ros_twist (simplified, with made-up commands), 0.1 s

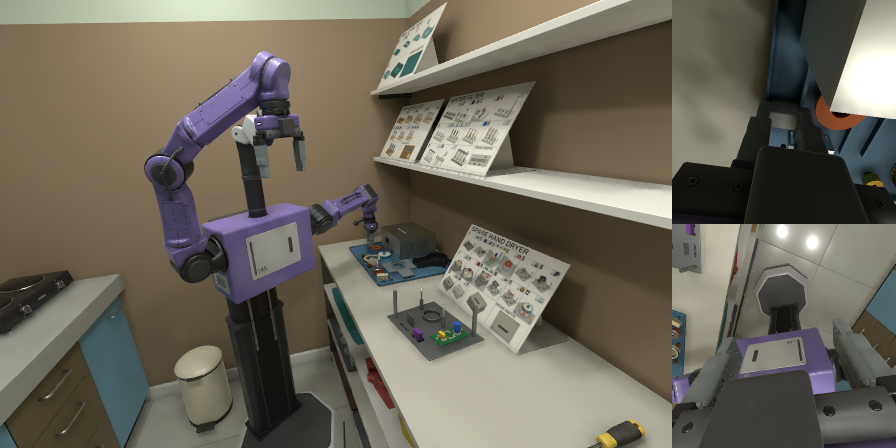R 351 -74 598, 0 0 -100, 0 -100 0, 94. L -114 777 33, 0 0 -100, 84 -54 0, 27. Base. Camera 975 -497 682, -70 65 -30, 70 71 -8

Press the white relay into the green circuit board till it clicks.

right_twist: {linear: {x: 0.000, y: 0.000, z: 0.000}, angular: {x: 0.00, y: 0.00, z: 0.00}}
right_gripper: {position: 0.094}
left_twist: {linear: {x: 0.000, y: 0.000, z: 0.000}, angular: {x: 0.00, y: 0.00, z: 0.00}}
left_gripper: {position: 0.000}
cmd_vel: {linear: {x: 0.000, y: 0.000}, angular: {z: 0.00}}
